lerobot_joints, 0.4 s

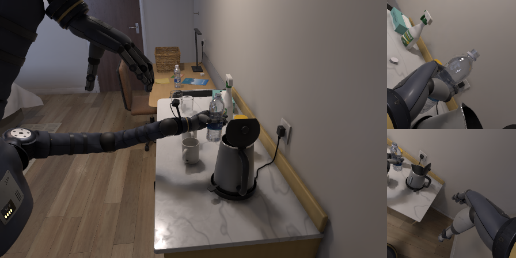R joints 145 3 -79 22 -94 111 -160, 520 -122 522, 0 0 -100, 100 0 0, 96, tips 15 -12 123, 21 106 124, 4 106 125, -13 107 122, -28 104 102. L joints 68 29 -43 70 -5 -43 143, 837 273 225, 90 -43 0, -43 -90 0, 12, tips 20 -37 121, 20 -70 124, 2 -57 128, -12 -61 120, -28 -71 109. Torso joints 559. Camera 615 -645 697, 10 87 -48, 99 -11 0
{"right_j1.pos": 144.9, "right_j2.pos": 2.6, "right_j3.pos": -79.0, "right_j4.pos": 22.0, "right_j5.pos": -94.0, "right_j6.pos": 110.9, "right_j7.pos": -159.6, "right_grip.pos": 100, "right_thumb_x.pos": 14.9, "right_thumb_y.pos": -11.9, "right_thumb_z.pos": 123.1, "right_index_x.pos": 21.1, "right_index_y.pos": 105.6, "right_index_z.pos": 124.2, "right_middle_x.pos": 3.9, "right_middle_y.pos": 106.2, "right_middle_z.pos": 125.3, "right_ring_x.pos": -12.6, "right_ring_y.pos": 106.7, "right_ring_z.pos": 121.6, "right_little_x.pos": -28.2, "right_little_y.pos": 104.3, "right_little_z.pos": 102.2, "left_j1.pos": 67.9, "left_j2.pos": 28.7, "left_j3.pos": -42.5, "left_j4.pos": 70.2, "left_j5.pos": -4.9, "left_j6.pos": -43.5, "left_j7.pos": 143.3, "left_grip.pos": 12, "left_thumb_x.pos": 20.2, "left_thumb_y.pos": -36.9, "left_thumb_z.pos": 121.0, "left_index_x.pos": 19.9, "left_index_y.pos": -70.2, "left_index_z.pos": 124.2, "left_middle_x.pos": 2.5, "left_middle_y.pos": -57.1, "left_middle_z.pos": 127.6, "left_ring_x.pos": -12.3, "left_ring_y.pos": -60.9, "left_ring_z.pos": 120.5, "left_little_x.pos": -27.9, "left_little_y.pos": -71.5, "left_little_z.pos": 109.0, "t1.pos": 559.2}

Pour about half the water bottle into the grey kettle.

{"right_j1.pos": 144.9, "right_j2.pos": 3.0, "right_j3.pos": -78.9, "right_j4.pos": 22.9, "right_j5.pos": -93.9, "right_j6.pos": 111.0, "right_j7.pos": -159.1, "right_grip.pos": 100, "right_thumb_x.pos": 14.9, "right_thumb_y.pos": -11.9, "right_thumb_z.pos": 123.1, "right_index_x.pos": 21.1, "right_index_y.pos": 105.6, "right_index_z.pos": 124.3, "right_middle_x.pos": 3.9, "right_middle_y.pos": 106.2, "right_middle_z.pos": 125.3, "right_ring_x.pos": -12.6, "right_ring_y.pos": 106.7, "right_ring_z.pos": 121.6, "right_little_x.pos": -28.2, "right_little_y.pos": 104.3, "right_little_z.pos": 102.2, "left_j1.pos": 73.4, "left_j2.pos": 27.8, "left_j3.pos": -44.5, "left_j4.pos": 61.0, "left_j5.pos": 3.7, "left_j6.pos": -35.2, "left_j7.pos": 137.0, "left_grip.pos": 0, "left_thumb_x.pos": 21.2, "left_thumb_y.pos": -71.6, "left_thumb_z.pos": 103.5, "left_index_x.pos": 20.5, "left_index_y.pos": -63.9, "left_index_z.pos": 123.3, "left_middle_x.pos": 5.5, "left_middle_y.pos": -34.2, "left_middle_z.pos": 117.6, "left_ring_x.pos": -12.3, "left_ring_y.pos": -58.0, "left_ring_z.pos": 119.4, "left_little_x.pos": -27.9, "left_little_y.pos": -68.6, "left_little_z.pos": 109.0, "t1.pos": 559.7}
